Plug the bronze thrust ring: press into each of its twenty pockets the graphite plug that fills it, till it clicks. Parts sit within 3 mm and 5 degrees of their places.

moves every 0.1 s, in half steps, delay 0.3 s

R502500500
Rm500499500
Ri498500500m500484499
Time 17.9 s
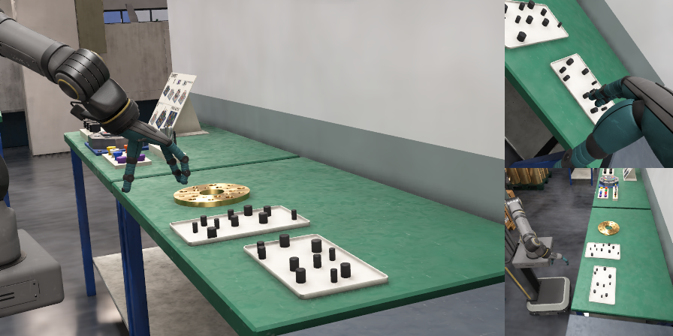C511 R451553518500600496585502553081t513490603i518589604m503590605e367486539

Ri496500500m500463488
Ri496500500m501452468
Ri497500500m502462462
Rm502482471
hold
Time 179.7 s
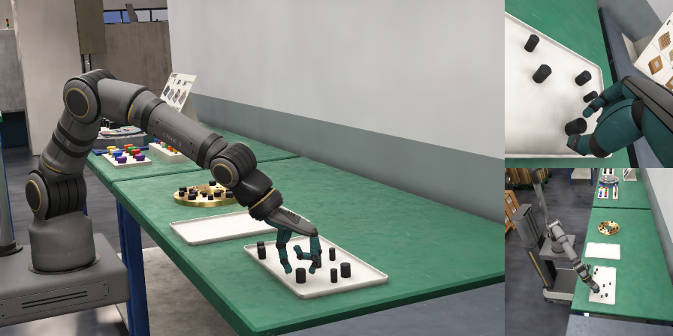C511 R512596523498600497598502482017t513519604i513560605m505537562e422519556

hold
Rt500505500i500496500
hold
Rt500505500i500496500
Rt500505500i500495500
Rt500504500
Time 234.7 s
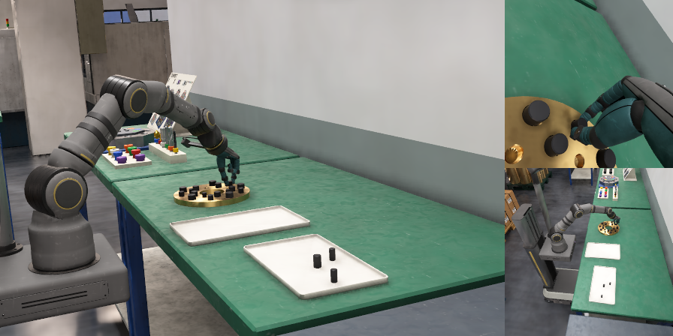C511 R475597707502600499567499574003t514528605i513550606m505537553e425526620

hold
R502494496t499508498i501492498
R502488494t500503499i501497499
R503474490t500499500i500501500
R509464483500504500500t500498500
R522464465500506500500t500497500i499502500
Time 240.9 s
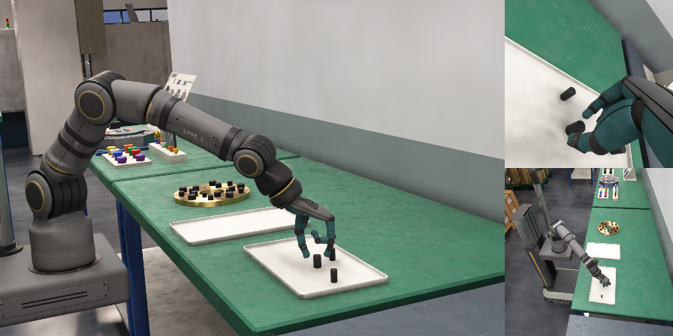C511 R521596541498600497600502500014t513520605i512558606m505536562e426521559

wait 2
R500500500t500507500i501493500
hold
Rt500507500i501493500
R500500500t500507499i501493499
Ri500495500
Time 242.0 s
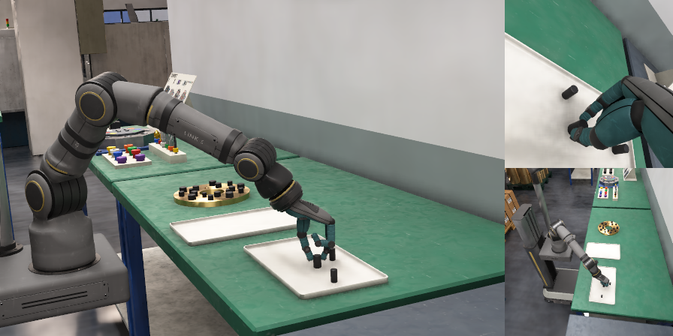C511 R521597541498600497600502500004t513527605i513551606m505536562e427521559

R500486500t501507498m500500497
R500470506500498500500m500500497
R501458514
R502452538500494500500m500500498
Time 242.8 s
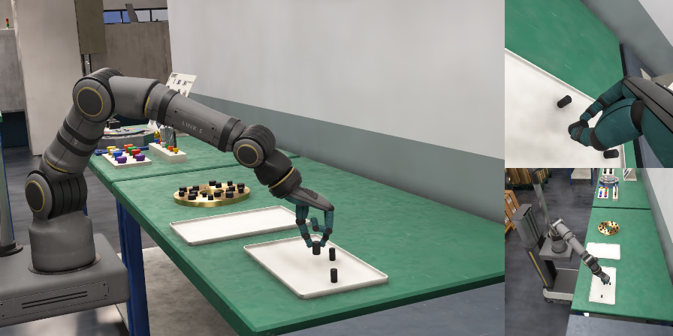C511 R521590544498600497600502502003t513528605i513551605m506536557e425519561

R503492624500484500500
R497494624500484500500
R493496627500484500500
R489496629500484500500
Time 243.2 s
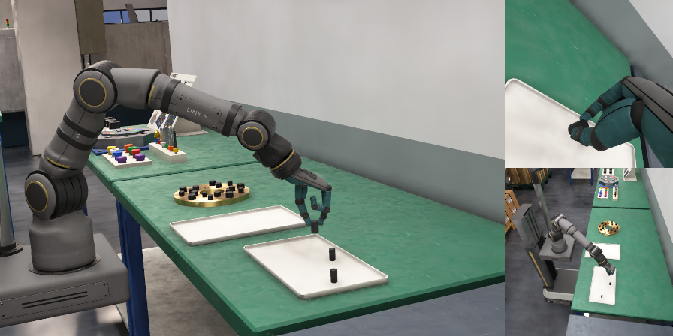C511 R522586563499600496599502510004t513528605i513550605m506537555e424515568

R487496629500484500500
R483494629500484500500
R477494628502486500500e496496530
R473494626502486502500
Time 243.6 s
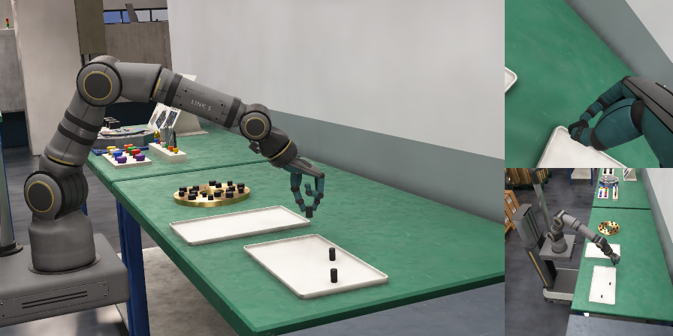C511 R521585587499600496598502521004t513528605i513550605m506537555e423513576

R469494622502484500500
R463496620500484500500
R457496619500484500500
R453498617500484500500
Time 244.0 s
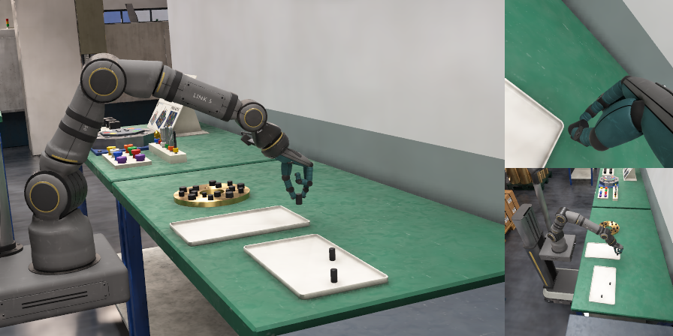C511 R517584611499600496595502530004t513528605i513550605m506537555e422512582

R450500615500484500500
R446502615500484500500
R440502616502484500500
R434500612502486500500
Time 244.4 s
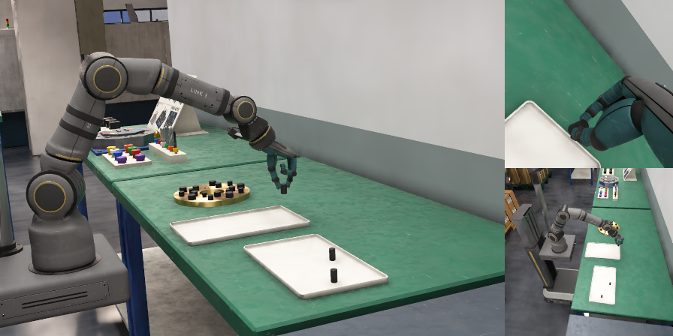C511 R509583634500600496592502540004t513528605i513550605m506537555e421512589

R430500606500486500500
R426500604500484500500
R422502603500484502500
R418504601500484502500
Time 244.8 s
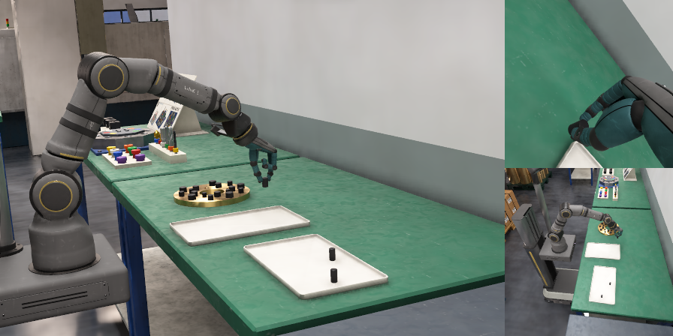C511 R498584656500600496587501549004t513528605i513550605m506537555e419512595

R417506595500484500500
R415504593502484500500
R411504591502484500500
R409506587502486500500
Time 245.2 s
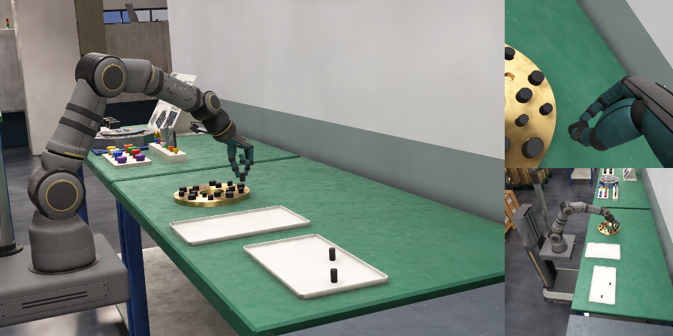C511 R483584676500600496582502558004t513528605i513550605m506537555e417512602

R413508583500486500500
R422506573500488500500
R435508556500488500500
R448508539502490500500
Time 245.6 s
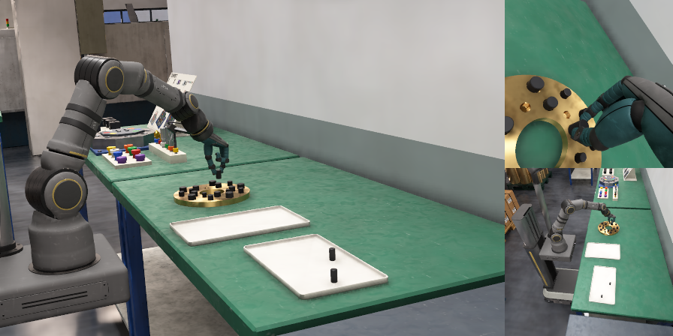C511 R466585694501600496575502566004t513528605i513550605m506537555e414514609

R461508526
R477510515e504506508
R490514505500498502500e508504506
R502514498e506504504
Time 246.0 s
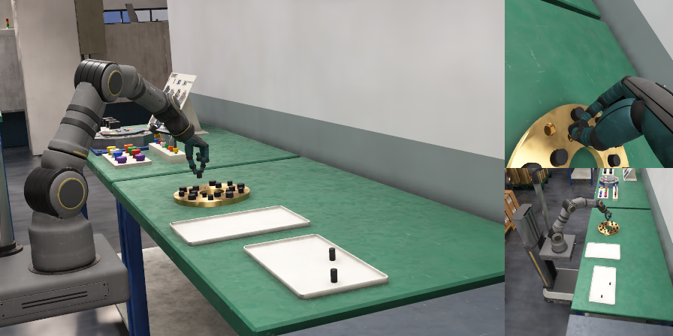C511 R453587705501600496570502571004t513528605i513550605m506537555e412516615

R504512496e502502502
R504508496
hold
hold
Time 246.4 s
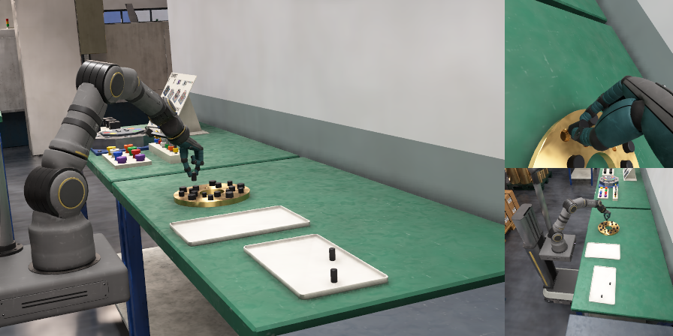C511 R450589707501600496569502573004t513528605i513550605m506537555e413517616

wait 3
R502498498
hold
R502498496
hold
R502498498
hold
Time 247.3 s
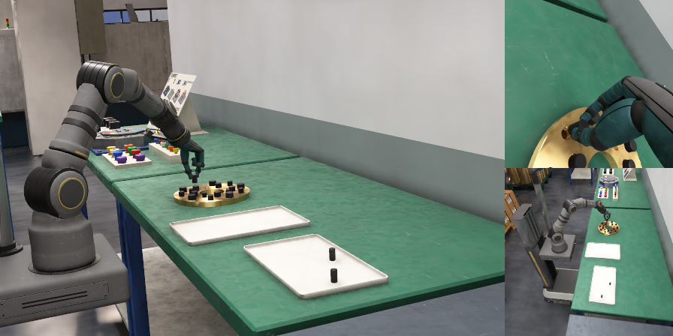C511 R450591707501600497569502573004t513528605i513550605m506537555e413517616

hold
R502506498500500498500
R502514498
R502518498
R502518498
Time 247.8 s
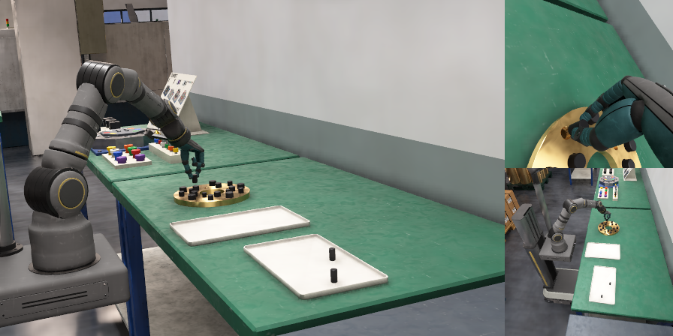C511 R450591707501600497569502573004t513528605i513550605m506537555e413517616

R500514498
R500512498
R502508498
R502510498
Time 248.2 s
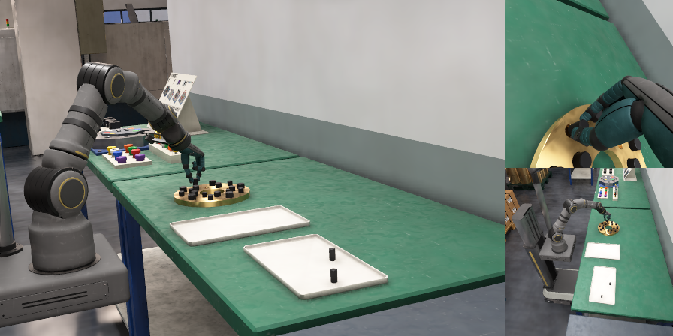C511 R450594707502600496569501573004t513528605i513550605m506537555e413517617

hold
hold
hold
R502502498t500508498i501492498
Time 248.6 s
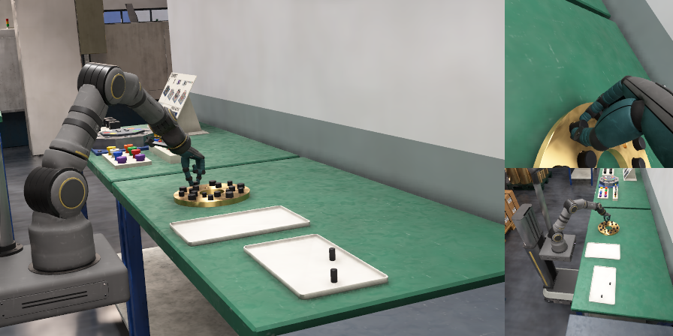C511 R450596707502600496569501573004t513528605i513550605m506537555e413518617

R502506498i501492497m500500499
R502508498m500500498
R502508498t500509497
hold
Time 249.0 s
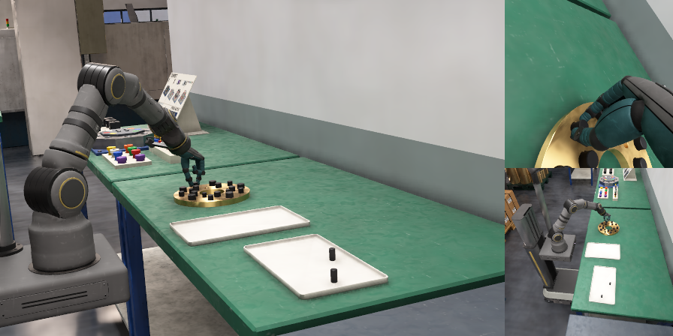C511 R450596707502600496569501573004t513528605i513550606m506537555e413518618

hold
R504498498
R504492500
hold
R502492498
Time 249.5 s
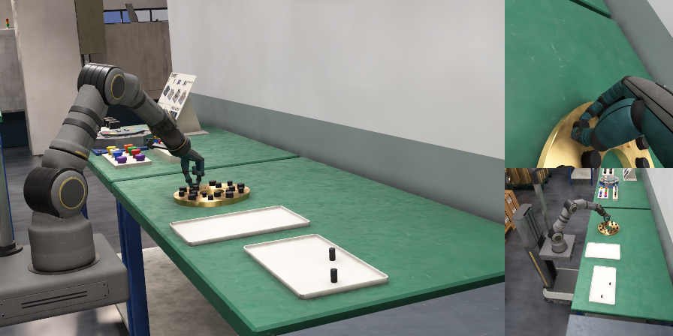C511 R450597707502600497569501573003t513528604i513550605m506537553e413518618

R502494498
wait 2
R502492498t500504499i501496499
R504486498t499500500i500500501
R510474495500502500500t500499500i500501500
R517466489t500499500i500502500
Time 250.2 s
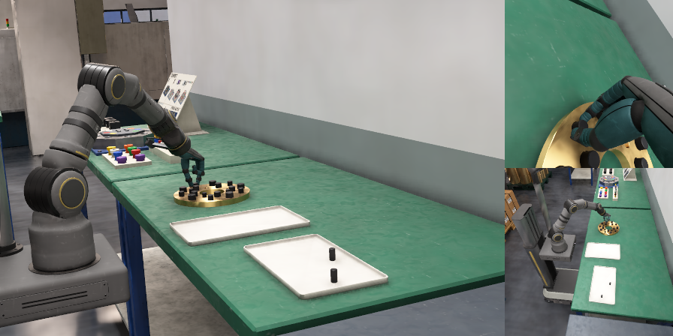C511 R450597707502600496569502573004t513527604i513550605m506537553e413518618

R530470472500504500500t500497500i499504500m500500501
R548474455500508502500t500496500i499505500m500499504
R567478438500510500500i500504500
R580480429500512500500i500503500m500500506
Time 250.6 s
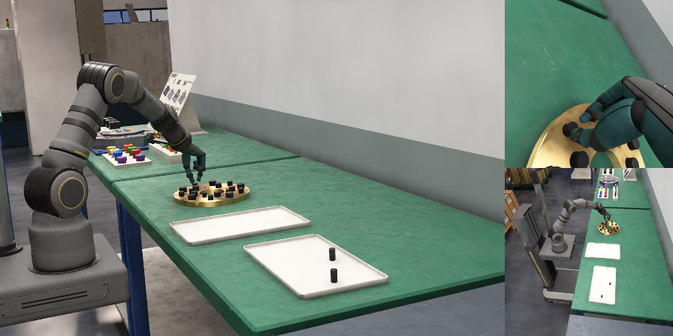C511 R452593706502600496569501572005t513526605i513550605m506537553e413517616

R586484421500514500500m500500505
R587486417500514500500
R587488413498514500500
R587488411500514500500m499500502
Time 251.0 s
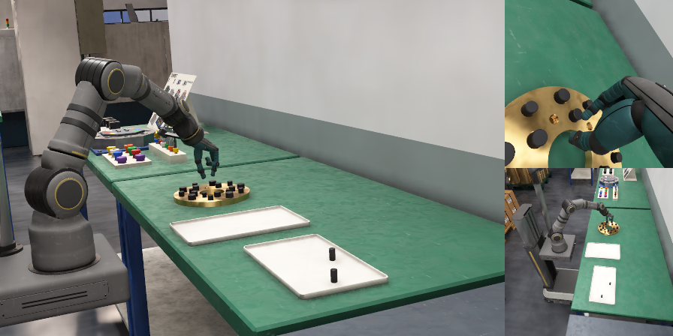C511 R463588696502600496573501568011t513523605i513555605m506536557e414514610

R585492407500516500500
R581494405500516500500
R577494401500514500500
R572492398500514500500
